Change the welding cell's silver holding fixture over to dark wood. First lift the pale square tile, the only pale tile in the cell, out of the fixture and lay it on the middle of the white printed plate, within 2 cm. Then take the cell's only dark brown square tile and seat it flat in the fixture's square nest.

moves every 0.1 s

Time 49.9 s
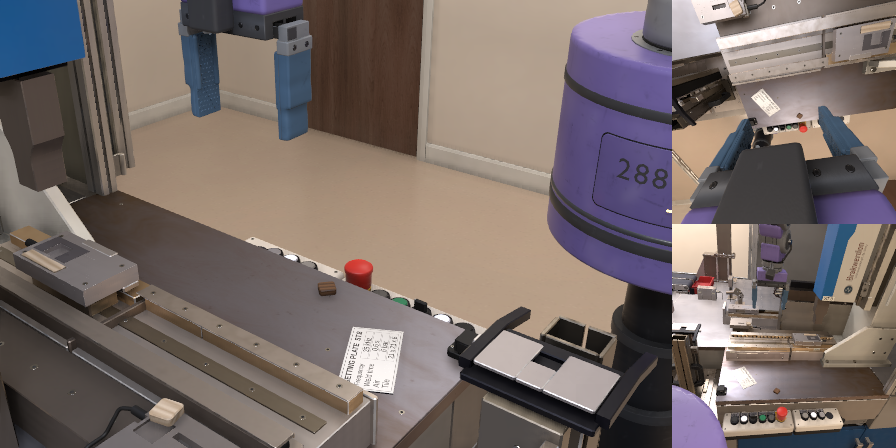C527 R479554411500600500420500560094e521454430

R502498500500500500489
R500499497
R499502494500500500480
R497508486
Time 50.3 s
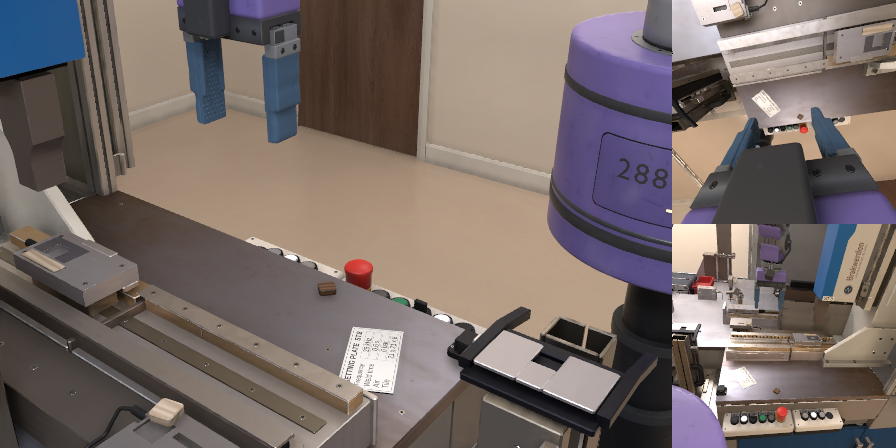C527 R478555409500600500420500560072e521455429

R495515477500500500487
R493521469
R491524463500501501487
R490525461
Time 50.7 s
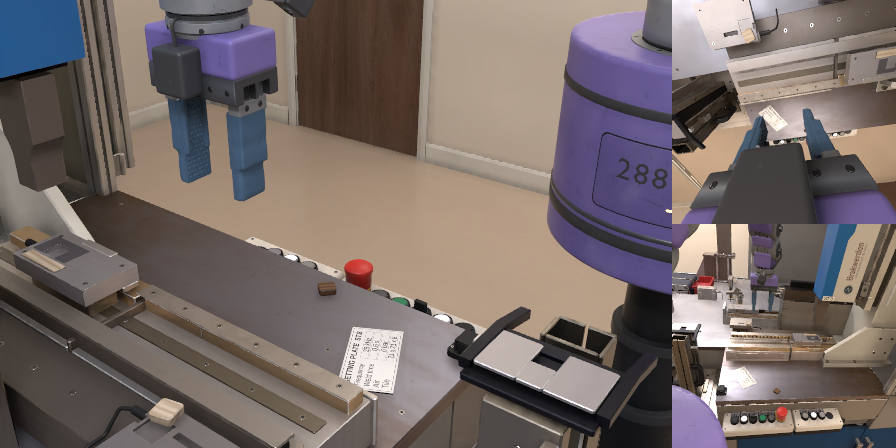C527 R474565395500600500420500560051e516464420

R490527461500500500489
R489526460
R489527460499501501500
R492526463
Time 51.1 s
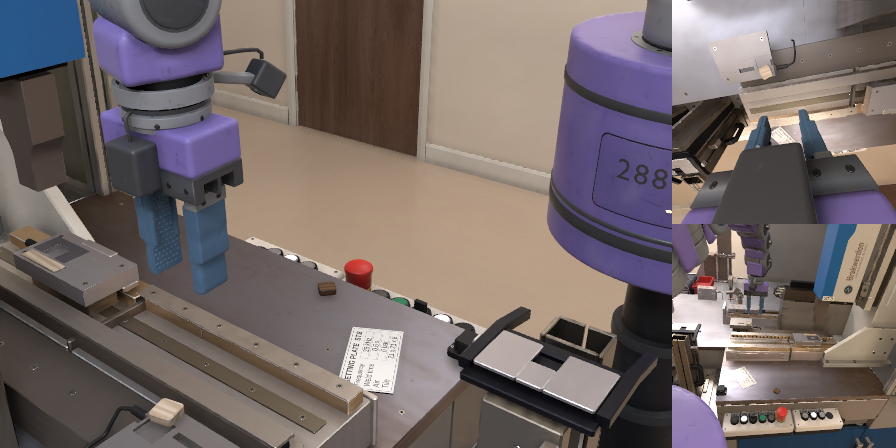C527 R469576378501600501421500561042e511481408

R492522466
R493518471
R495515479
R497508486
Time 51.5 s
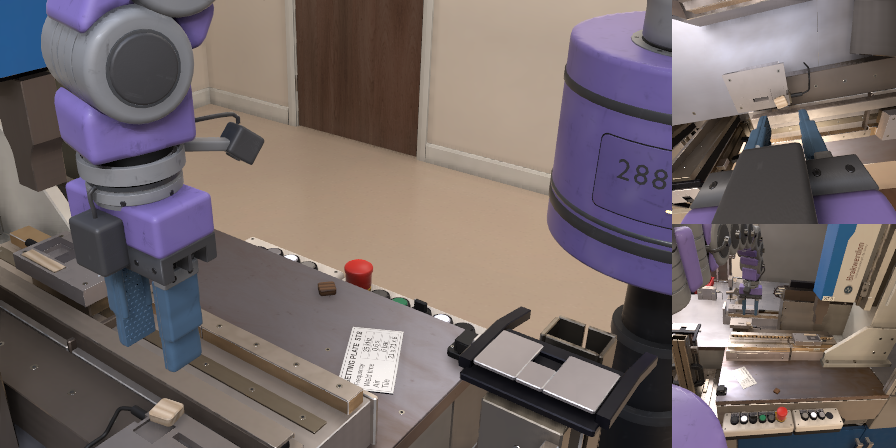C527 R465584366500600500421500561042e508496400

R500505494
R500499497
R501499500
hold
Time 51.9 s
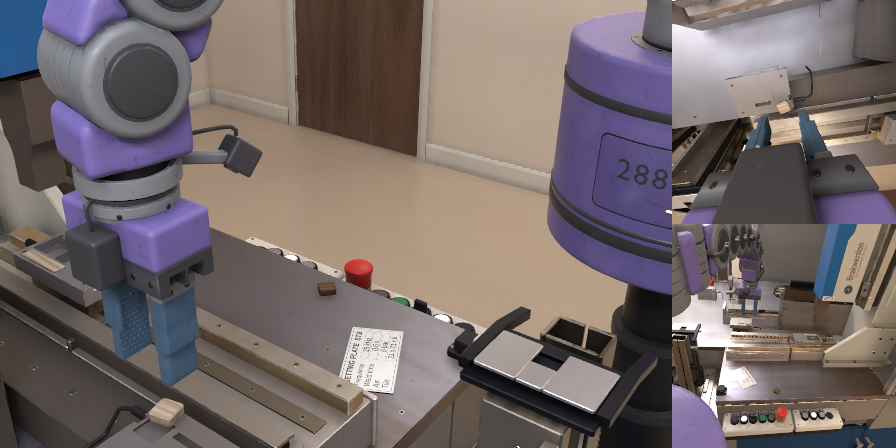C527 R465585365500600500421500561042e508499399

hold
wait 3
R503496500
hold
hold
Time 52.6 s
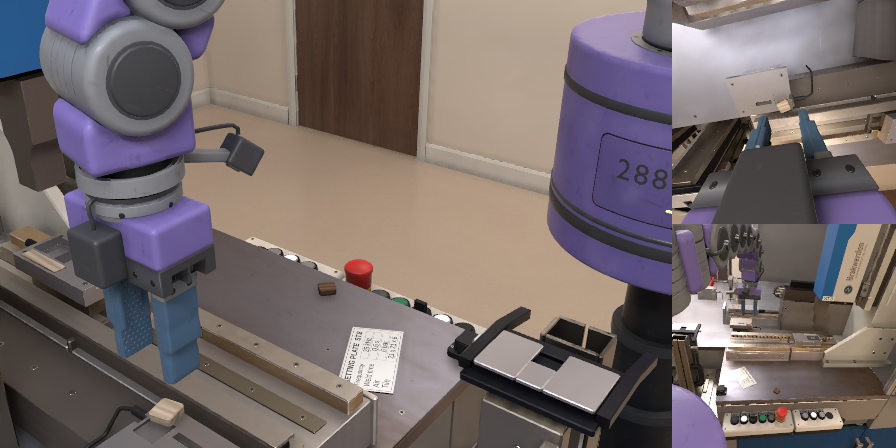C527 R465584365500600500421500561042e509498399

hold
R502503501500496500500
R503509501500492500500
R503516500500487500500
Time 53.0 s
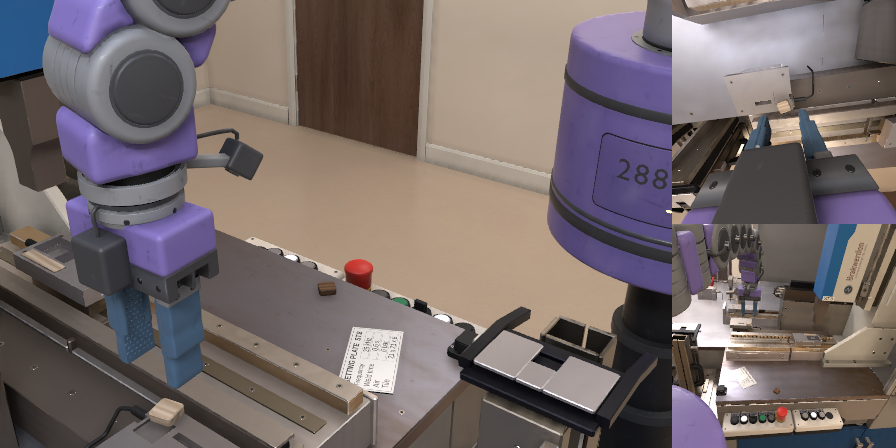C527 R466587365500600500417500556042e508499399

R503521500500483500500
R502520500500487500500
R502515501499493500471
R502508501
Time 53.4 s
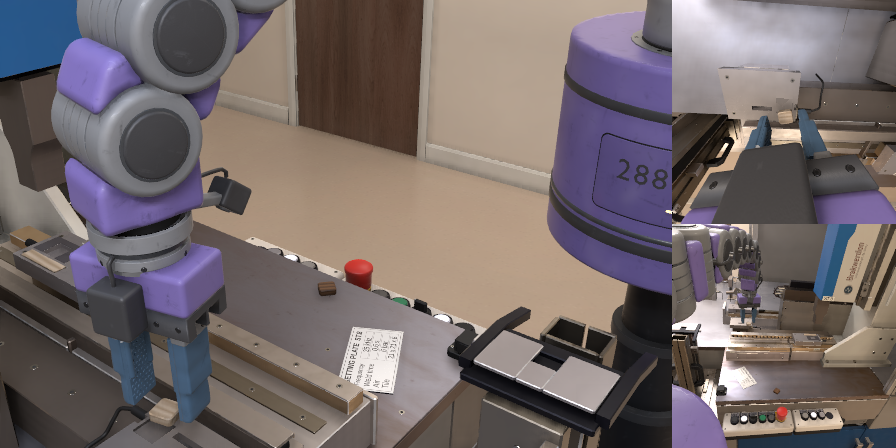C527 R466595365500600500408500540036e507506399

R501503501
hold
hold
hold
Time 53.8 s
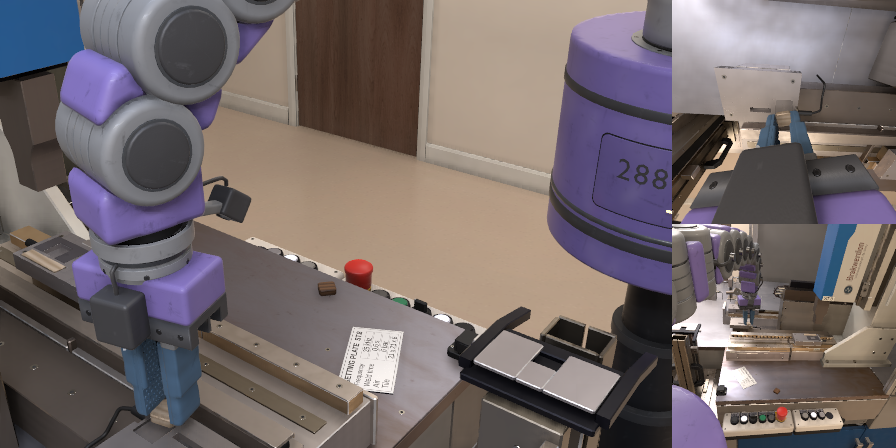C527 R466596365500600499408500540020e507507399

R502494500
R502490500500500500490
R501485500
R501484500
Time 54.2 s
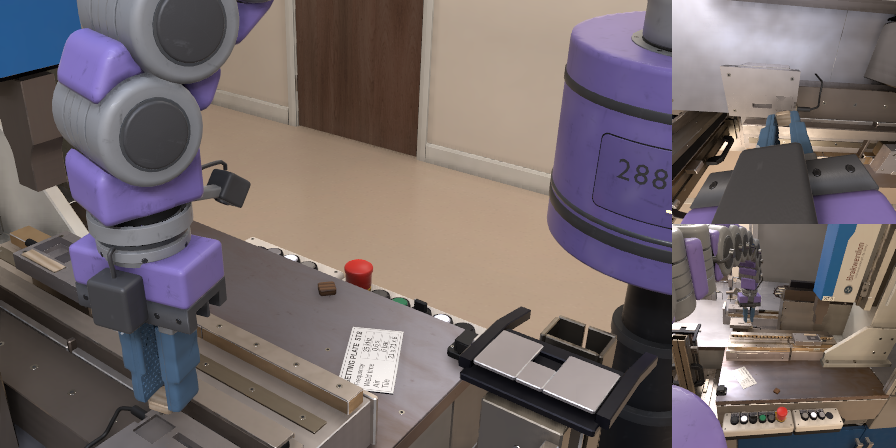C527 R466592365500600499408500540020e507504399

R501487500
R502493500
R502497500
hold
hold
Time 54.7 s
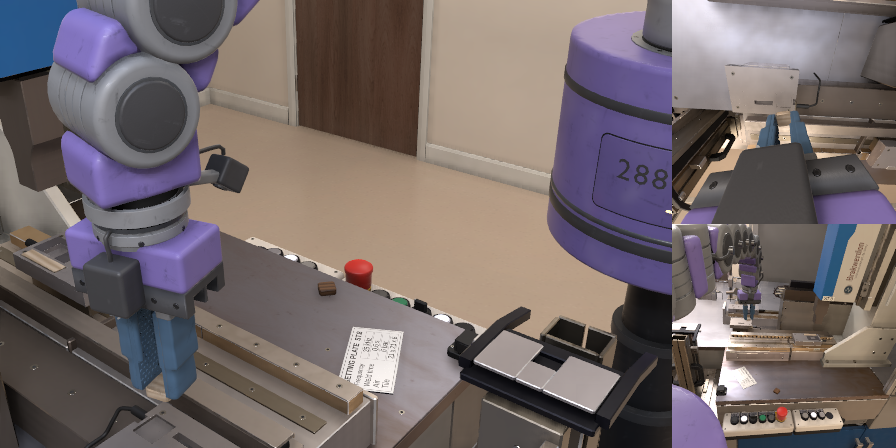C527 R466590365500600499408500540020e508502399

R504497504500502501500
R508496508500505501500
R516494516500507500500
R523493524501510499500e508476510
